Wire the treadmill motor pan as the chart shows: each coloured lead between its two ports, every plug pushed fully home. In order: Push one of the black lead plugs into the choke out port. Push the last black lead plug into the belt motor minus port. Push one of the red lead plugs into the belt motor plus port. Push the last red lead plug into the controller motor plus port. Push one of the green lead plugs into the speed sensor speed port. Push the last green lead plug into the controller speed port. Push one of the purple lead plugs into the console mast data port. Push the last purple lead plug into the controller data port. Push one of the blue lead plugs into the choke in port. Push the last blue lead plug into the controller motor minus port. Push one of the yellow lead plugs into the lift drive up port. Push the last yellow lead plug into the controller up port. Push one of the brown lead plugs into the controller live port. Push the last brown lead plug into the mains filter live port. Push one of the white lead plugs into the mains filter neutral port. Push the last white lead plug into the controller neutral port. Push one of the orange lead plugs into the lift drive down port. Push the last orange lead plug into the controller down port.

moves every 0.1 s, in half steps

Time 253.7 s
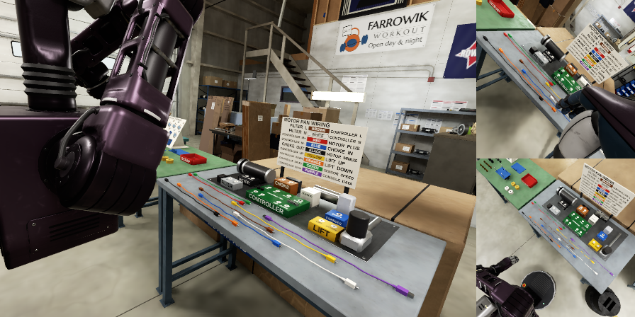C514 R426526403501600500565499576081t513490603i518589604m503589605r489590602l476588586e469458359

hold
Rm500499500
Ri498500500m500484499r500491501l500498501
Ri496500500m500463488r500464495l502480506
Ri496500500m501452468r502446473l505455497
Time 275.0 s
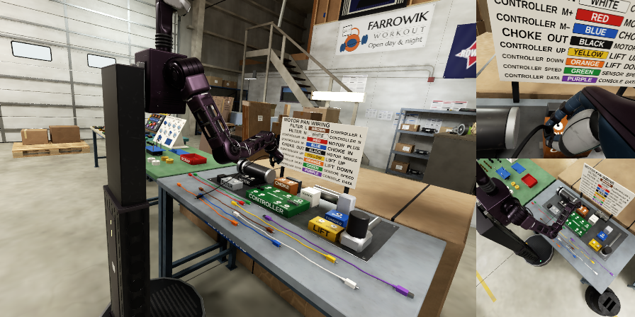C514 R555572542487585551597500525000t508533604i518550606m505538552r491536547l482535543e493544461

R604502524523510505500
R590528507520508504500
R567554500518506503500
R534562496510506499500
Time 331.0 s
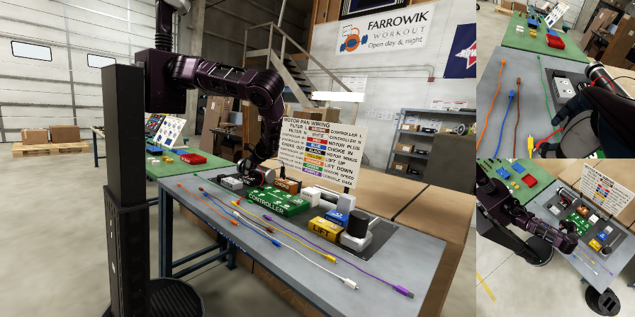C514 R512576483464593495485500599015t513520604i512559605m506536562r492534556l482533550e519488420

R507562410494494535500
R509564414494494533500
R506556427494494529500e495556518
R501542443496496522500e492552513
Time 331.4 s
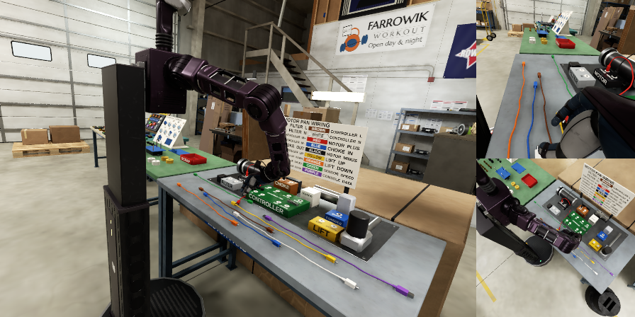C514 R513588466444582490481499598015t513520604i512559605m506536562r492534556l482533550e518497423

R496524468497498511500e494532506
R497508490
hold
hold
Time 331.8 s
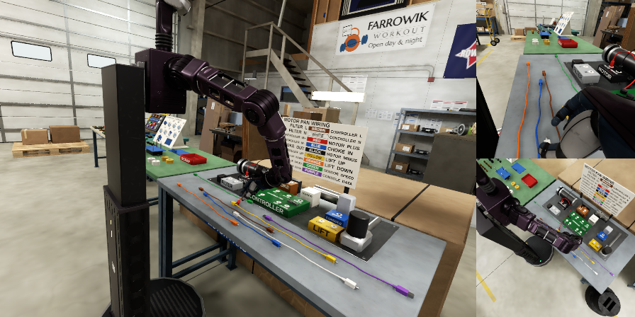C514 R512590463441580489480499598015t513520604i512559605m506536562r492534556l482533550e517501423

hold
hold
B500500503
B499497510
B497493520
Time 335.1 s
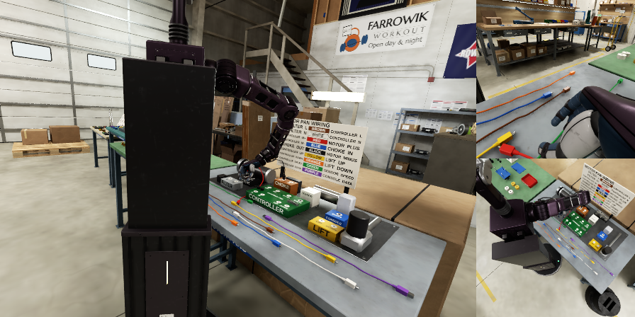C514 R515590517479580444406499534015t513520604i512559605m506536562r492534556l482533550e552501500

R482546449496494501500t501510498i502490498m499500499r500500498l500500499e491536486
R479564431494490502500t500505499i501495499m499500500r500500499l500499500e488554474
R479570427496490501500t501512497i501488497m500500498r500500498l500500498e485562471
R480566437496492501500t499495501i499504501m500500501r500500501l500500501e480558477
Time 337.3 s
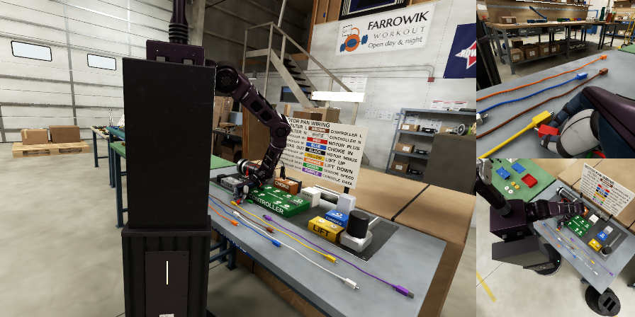C514 R510612498483577439404500526002t514529605i513550605m505537560r492534553l482533549e545520493

R497488499504500499500t500515495i503486495m500500497r500500498l501501498
R496466499508500498500t500513496i502488496r500500498
R494438506514500498500t500511497i502489497m500500497r500500498l500500498
R490416516518500497500t500506498i500493498r500500498l500500498
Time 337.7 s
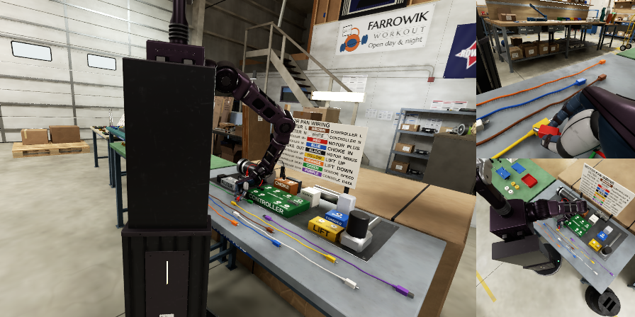C514 R509606499484581443404500526002t514529605i514550605m505537557r492534551l483534546e550513492

R483410533522500495500t500507498m500500497r500500498
R476418551522500495500t501509497i501491497r500501498l500501498
R473436567522500495500t501511496i501489496
R470448579521500493500t501510497i501491497m500501498r500501498
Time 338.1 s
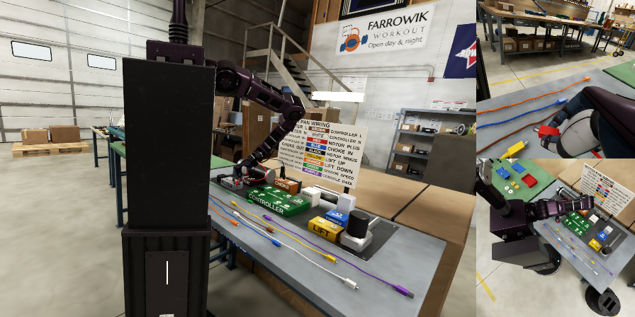C514 R506589509487589456403499526002t514529605i514550606m505537554r492534549l482534544e556500490

R469458583521500493500t500507498i500493498m500501499l500501499
R469460587522500495500t501507498m500501500r500501500
R469462583522502495500m500500501e493492525
R471466574520502496500l500500501e491494526
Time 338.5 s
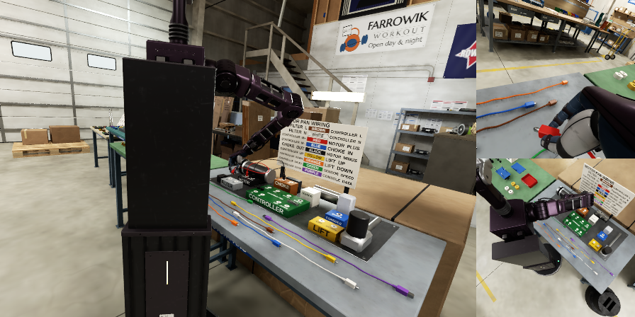C514 R500581526491595470403499526003t514529605i513550606m505538554r492535548l482535543e555498495

R479474553516500497500
R489486524
hold
hold
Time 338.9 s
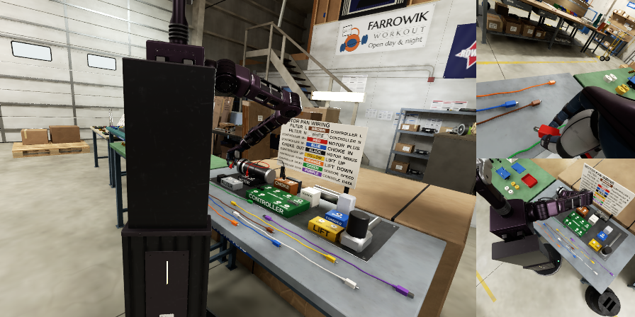C514 R498578534492597477403499526003t514529605i513550606m505537554r492535549l482535544e555497497

R497500499
hold
B501501500
R497500499 B508506500
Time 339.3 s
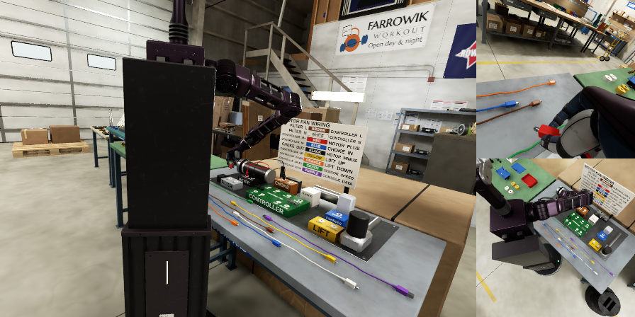C514 R498578534492597477403499526003t514529605i513550606m505537554r492535549l482535544e554497497

B520514500
R492500502499500498500 B532523500
B538528500
B538529501
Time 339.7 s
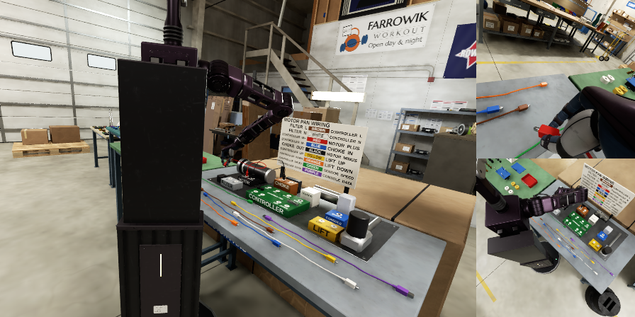C514 R488578543493597477404499526003t514529605i513550606m505537554r492535549l482535544e544497507

R498500501 B530523501
B517513500
hold
hold
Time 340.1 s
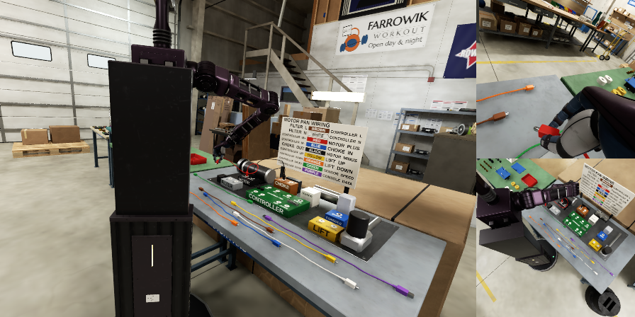C514 R479578552493597476403500526003t514529605i513550606m505537554r492535549l482535544e537497514

hold
hold
hold
hold
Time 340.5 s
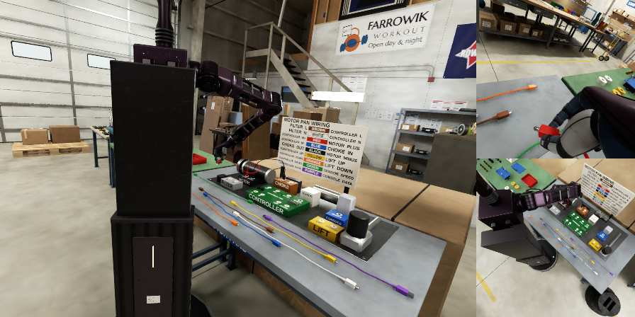C514 R480578551493597477403499526003t514529605i513550606m505537554r492535549l482535544e537497514

hold
hold
hold
R503476497513500496500
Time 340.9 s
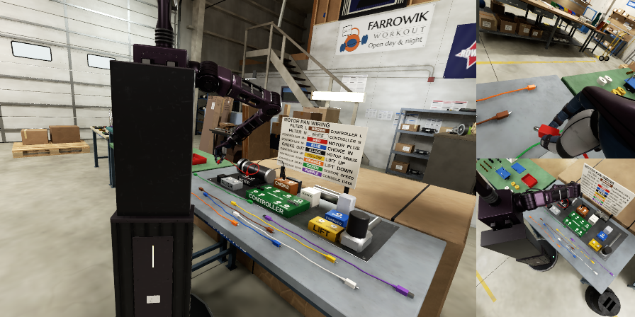C514 R481578551493597477403499526003t514529605i513550606m505537554r492535549l482535544e537497514

R508456493529502491500
R523448487537502491500
R536456482539502490500
R548464481539502490500
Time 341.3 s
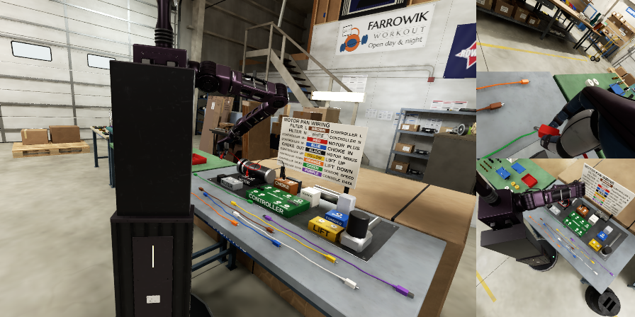C514 R485570550499600499404499527003t514529605i513550606m505537554r492535549l482535544e543487505

R552472479539502490500
R552480479538502488500
R552486478536502489500
R544492480531500490500t499506498i501492497m500500501
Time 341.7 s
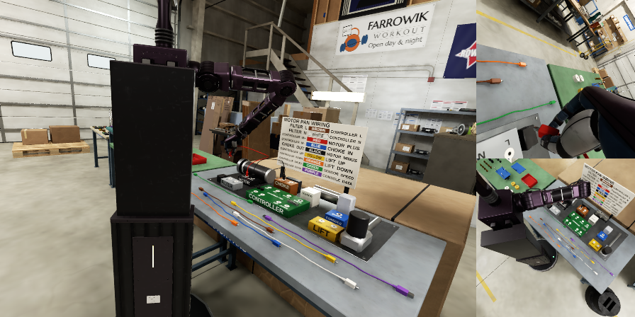C514 R497565546507596526404499528003t514529605i513550606m505537554r492535549l482535544e545475494

R537494484527500492500
R532496488523502493500
R534496489523502493500e506526419
R538498488525500492500
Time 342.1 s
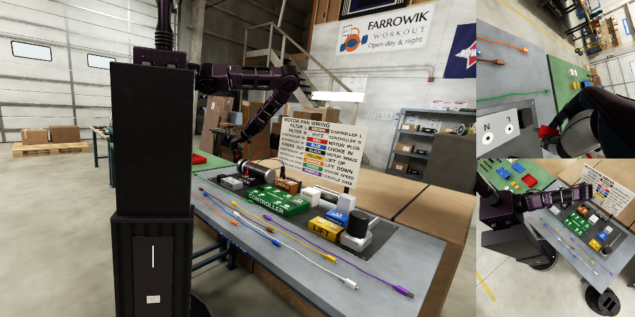C514 R505563544513590541405501530003t513528605i513549605m505537555r492535549l482535544e546473484

R538500486529500493500t501508498i501494498e489560386
R541508483533500492500e475586367
R547504481537500491500e452602354
R552502479538500488500i501492498e429614359
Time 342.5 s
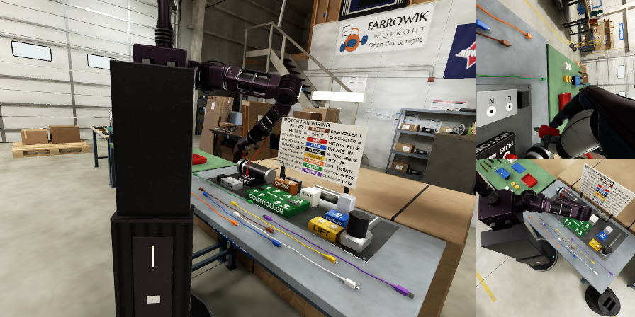C514 R515563541519578559405500530003t514529605i513550605m505537555r492535549l482535544e541487459

R555500481538502488500t500509498i501491497e414614380
R571498478529502491500t500507499i501492498m500500499e422590419
R591498476t500507498
R605506475504500499500
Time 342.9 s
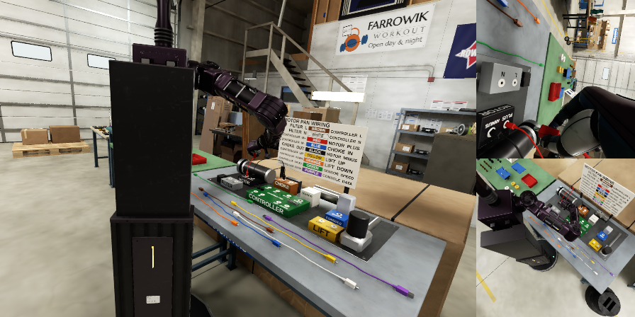C514 R530563536523564573405499531003t514528605i513550606m505537554r492535549l482535544e527505441

R608518477501500497500t501509497i502491497
R590544478t501511497i502489496r499500499l500500499
R562574483t501512496i502488495m500500499
R531596490t501513496i502487495r500501499
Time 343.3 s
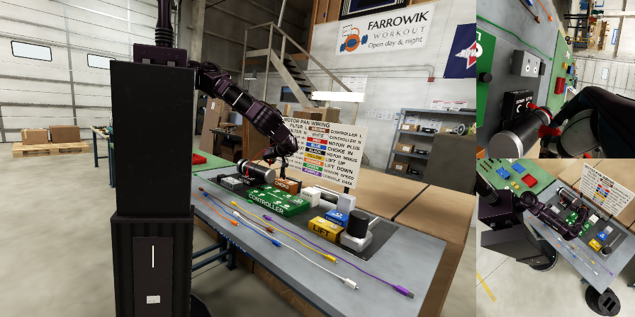C514 R548571532523563574405499530002t514528605i514549605m505537554r491535548l482535544e525514446

R510606499t501515495i502486495r500501499
R499594504
R497572503
R498540501
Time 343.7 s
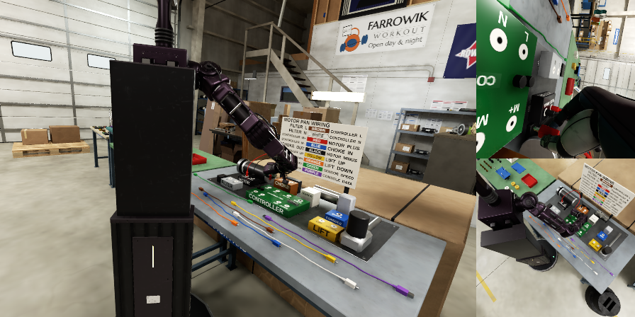C514 R550590532523563574405499531002t514529605i513549605m505537553r491536547l481535543e521526455

R498518501t501514495i502487495l500500499
R498502501t501513496i502488496
Rt500508497i501492497
Rt500507498i501493498l501500501
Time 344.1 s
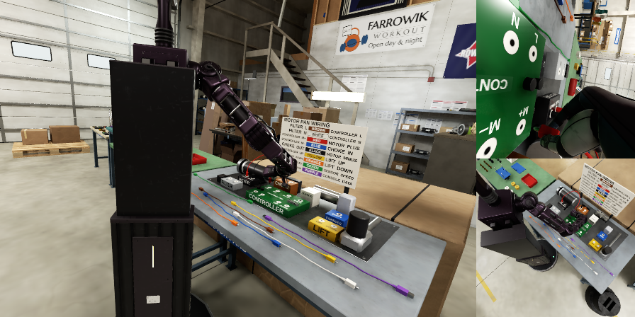C514 R550592531524563574405500531002t514529605i513549605m505537553r491536547l481535542e521527456

Rm500500501r500499501
hold
R499498504t501507498
hold
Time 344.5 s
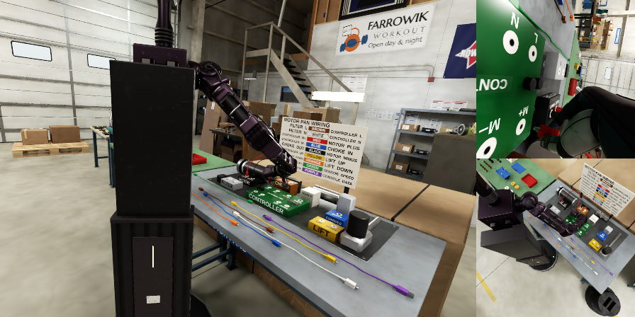C514 R550592532524563574405500531003t514528605i513550606m505537554r492535548l482535544e521527456

hold
hold
hold
Rt500509498i501491497
Rt500510497
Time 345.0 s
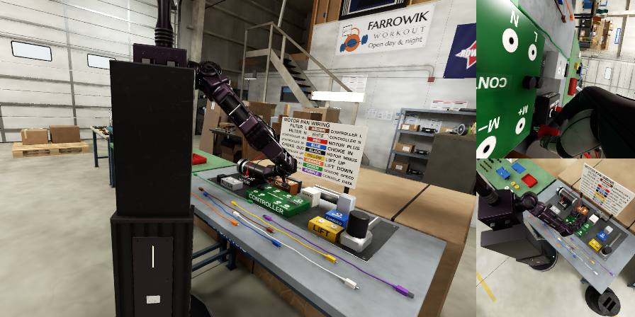C514 R550592532524563574405500531003t514528605i513550606m505537554r492535548l482535544e521527456

Rm500500499r500501499
Ri502490496l500500499
hold
hold
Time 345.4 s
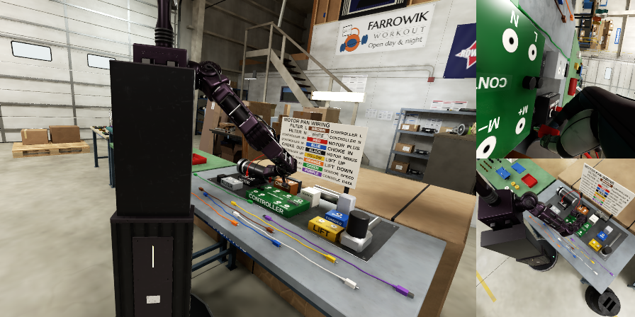C514 R550592532524563574405500531003t514528605i513549605m506537553r492536547l482535543e521527456

R501510502
R501522504
R502522506e491524526
R500518506e488522521
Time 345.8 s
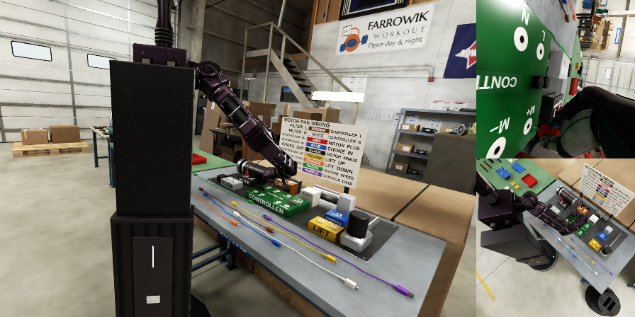C514 R550595532524563574405500531003t514528605i514549605m506537553r492536547l482535543e520529459

R499512504e491518518
R499510503498500501500e494512514
R498508501
R498506501
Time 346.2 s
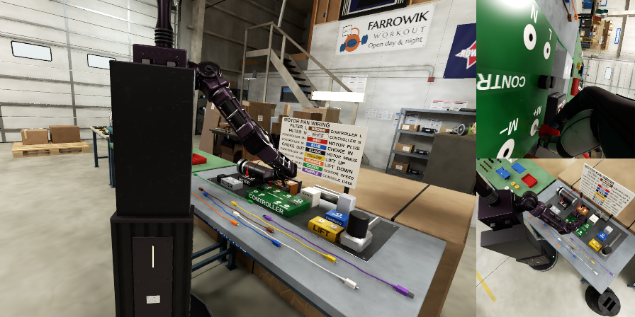C514 R551598533523563574405499531002t514529605i514549605m506537553r492536547l482535543e519532462

R499504503t501511497
Rt502513496i502488496
Rt502515495i502486495
Rt503516494i503484494
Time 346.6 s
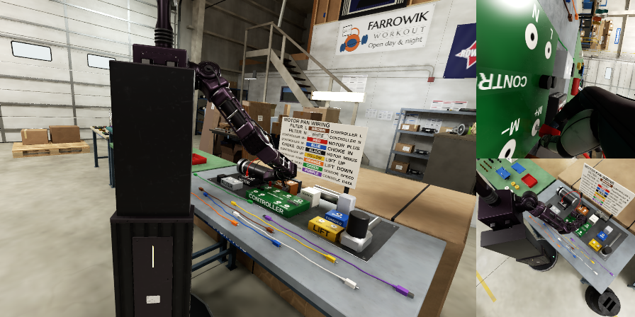C514 R551598533523564574405499531002t514529605i513550605m506537553r492536547l482535543e519533462

Rt503518493i503482492
Rt503522490i504478489
Rt503522490i503476488
Rt503523490i504477489
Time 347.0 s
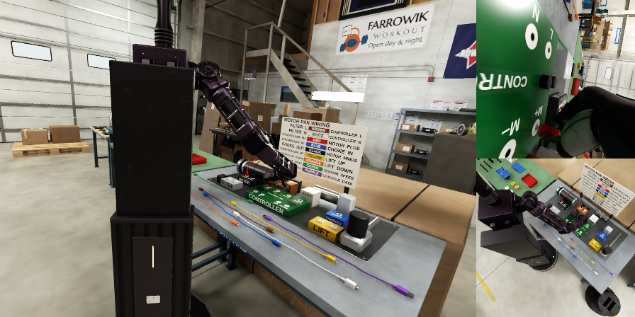C514 R551598533523564574405499531001t514530604i513549605m506537553r492536547l482535543e519533462

hold
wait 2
R497500499
R497500497
R499500496
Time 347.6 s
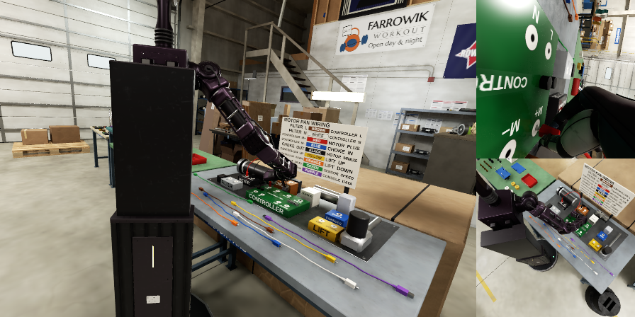C514 R551598532523564574405499531001t514529604i513549605m506537553r492536547l482535543e518532462

hold
hold
hold
hold
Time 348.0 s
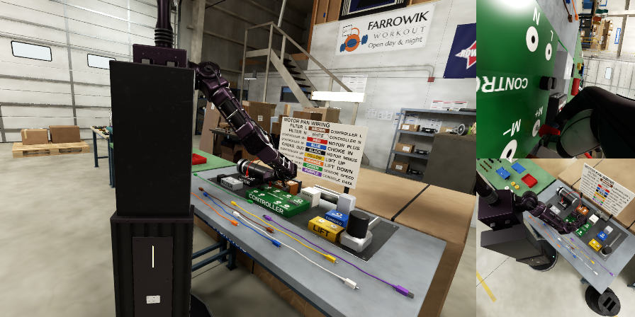C514 R551598532523564574405499531001t515530604i513549605m506537553r492536547l482535543e518532462

R498502501
hold
R498506501
R498508501e501508502
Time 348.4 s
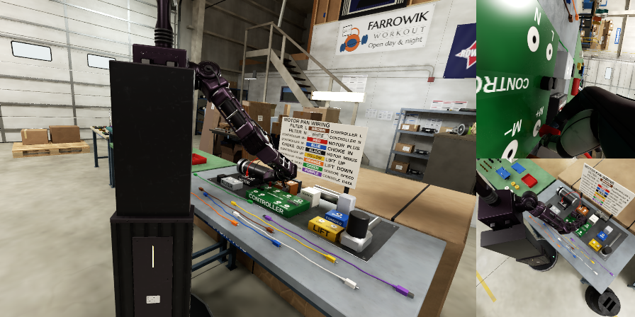C514 R551598532523563574405499531001t514530604i513549605m506537553r492536547l482535543e518533462

R498510501e502510499
R498512501e502512499
R498514501e501510504
R498516501e499510504
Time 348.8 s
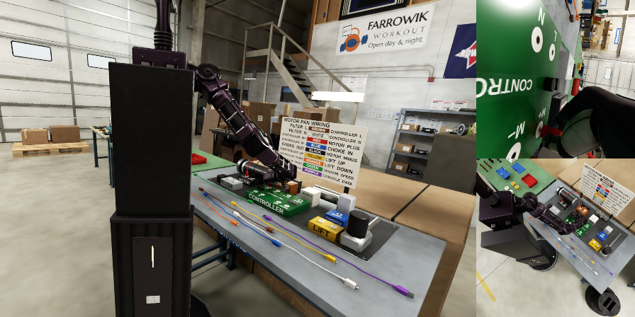C514 R550600532523563574405499531001t513530604i513549605m506537553r492536547l482535543e519534462

R498516501e499510504
R501514502e499508504
R500512500e499506504
Re499504504
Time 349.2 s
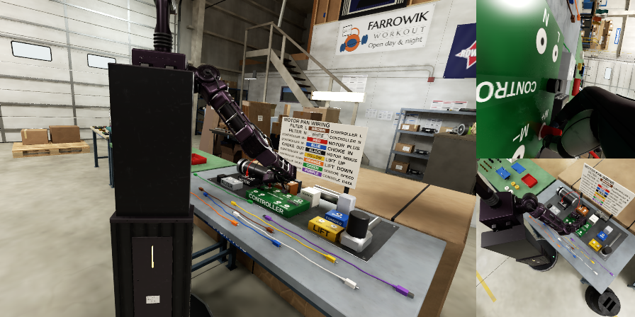C514 R550600532523563574405499531001t512530604i513550605m506537553r492536547l482535543e519536462

R501512502
Rt507522490
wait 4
R501508502t505514495i503484494
R498504501496500499500t501503499i500496499
R495496491t500498500i500501500e504488478
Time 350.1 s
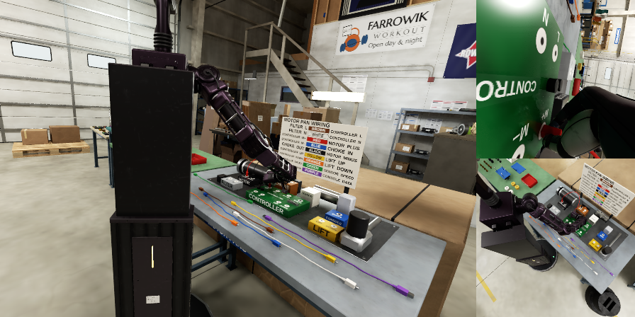C514 R550600532523564574405499531001t512530604i513551605m506537553r492536547l482535543e519536461

R490484476t500496500i500503500e506476458
R485456459499500498500t500493500i500506500m500500501r500500501l500500501e508452432
R478428450t500492500i500507499m500500502r500498503l500500502e512430417
R478406457i499505500m500499506r500499503l500499503e515418420
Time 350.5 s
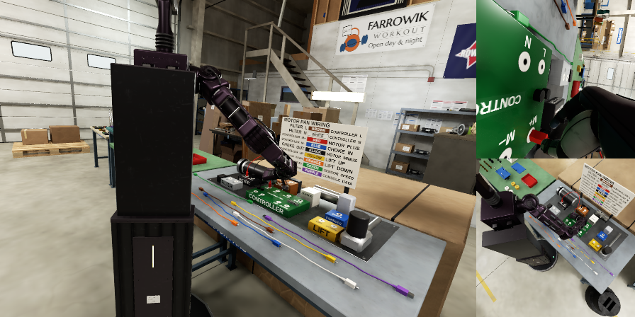C514 R548593525524564573405501531011t512524604i513556605m506537554r492536548l482535543e520527449

R477396474501500502500i500502500m500500505r500498505l501498505e515416434
R462402499493496504500m500500505r500500503l500499503
R439420519485494505500m500500504r500500503l500500503
R416452533477492507500r500500502l500500501
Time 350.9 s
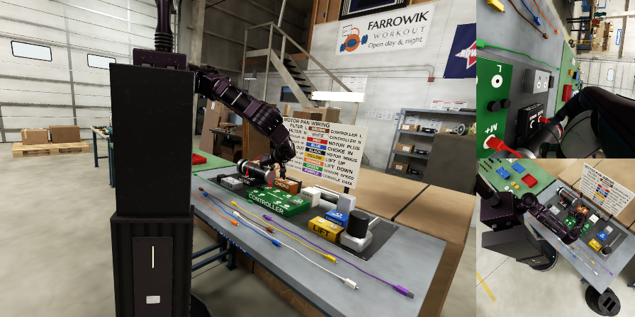C514 R541574523522569569404501529015t512521604i513559605m506537560r492534553l482533548e525509438

R401478539473490508500l501499502e555428535
R394494542471488509500m500500501
R394498542469488508500r500500501l500500501
R394500544469490508500l500500501
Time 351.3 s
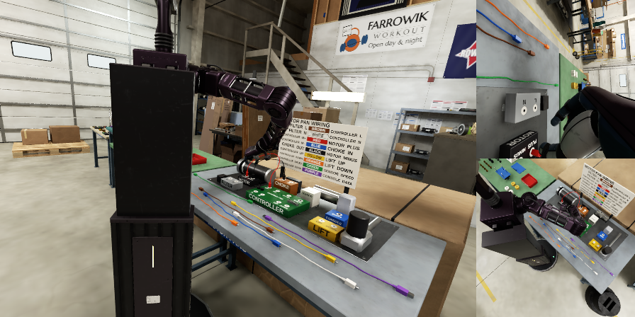C514 R521572530514582555403501523015t512521604i513559605m506536562r492534554l482532550e537494450

R392500544469490508500
R395502545468490506500
R395504545470488505500
R390504543471490507500
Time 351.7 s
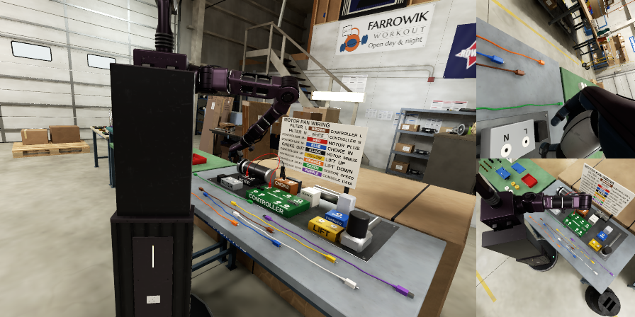C514 R500573539507593537401501515015t512521604i513559605m506536562r492534555l482533550e546483484

R390502538471492507500
R392502538471494503500
R389506539475496501500
R399510532485506500500
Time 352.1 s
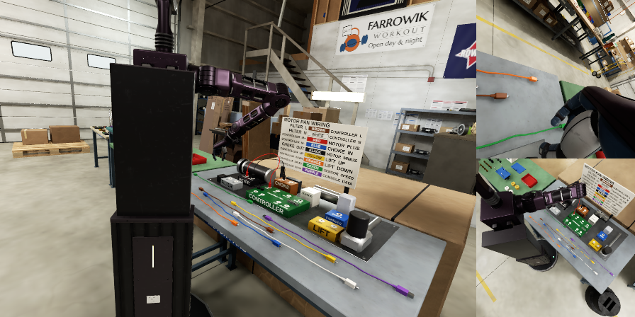C514 R478574546502598519400500509015t512521604i513559605m506536562r492534555l482533550e542489508

R412512521500516500500
R429514508510524497500
R445514498518530497500
R455512495522532495500
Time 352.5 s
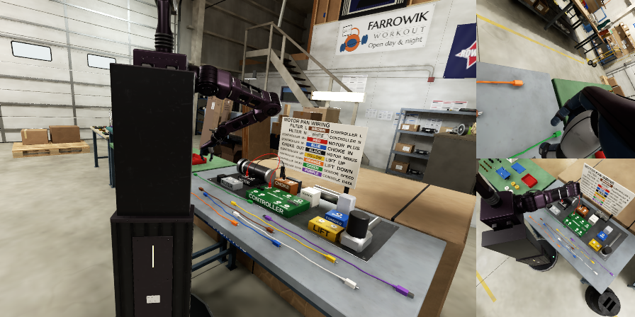C514 R463577549507597522403501523015t512521604i513559605m506536562r492534555l482533550e537499517

R461510495524534495500
R460512498525534492500
R460514498524532490500
R460514498522532489500
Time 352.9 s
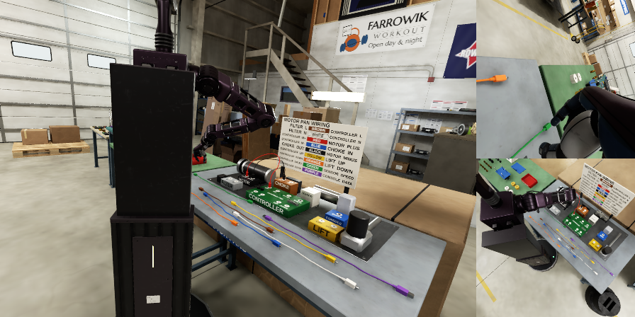C514 R456579550518592535411500545015t512521604i513559605m506536562r492534555l482533550e531514517

R459512496521532487500
R461512495519530486500e438584496
R463510497517526486500e440582483
R462508499515520489500e440596435
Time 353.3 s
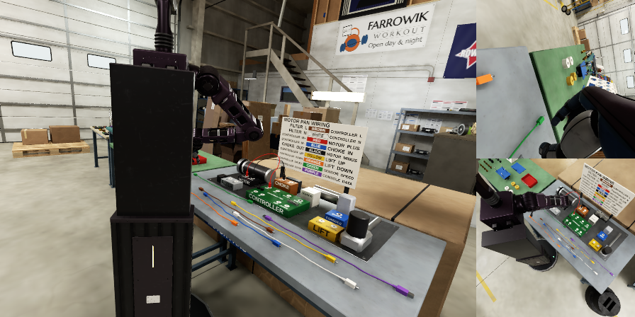C514 R448581549532585541422500563015t512521604i513559605m506536562r492534555l482533550e519530517

R464510499515520489500e427616372
R470514497514528485500e398618335
R472518496515532481500e376594350
R465520496516532478500e366564387
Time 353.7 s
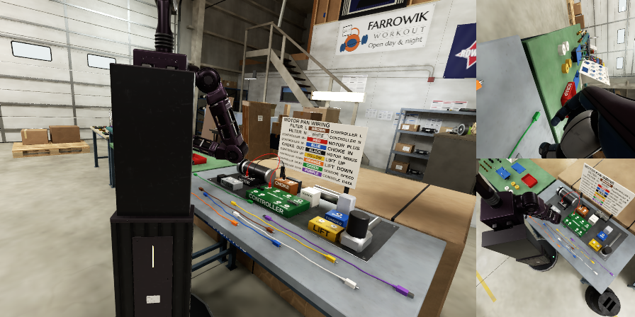C514 R442583549547578541435499576015t512521604i513559605m506536562r492534555l482533550e499552490

R460518500516530476500e367540418
R457516503514530477500e368524441
R463512501511524482500e393512460
R475506500505512490500e442504481
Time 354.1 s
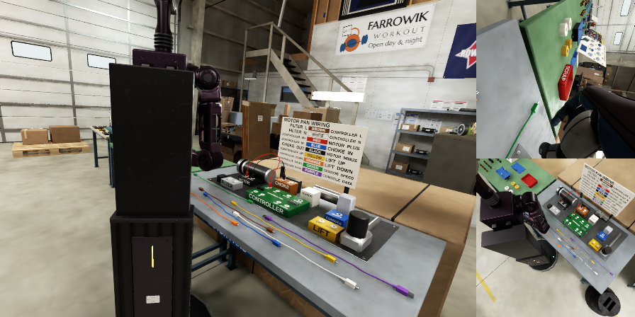C514 R436586549566566535452500588015t512521604i513559605m506536562r492534555l482533550e474558477

hold
R499500503502500499500
hold
hold
